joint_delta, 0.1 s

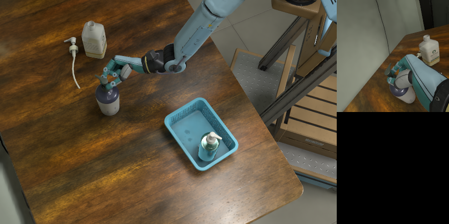R joints -62 48 -12 108 -142 45 -114, 732 489 183, 42 81 -42, 89 -46 0, 2, tips 15 35 124, 16 58 125, 7 45 64, -10 42 57, -22 42 52. Torso joints 624. Camera 350 1121 1591, 10 -39 -91, -95 -32 3

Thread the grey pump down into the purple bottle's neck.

R500500500500500500500505t500495500i499505500m500500501r500500500l500500500
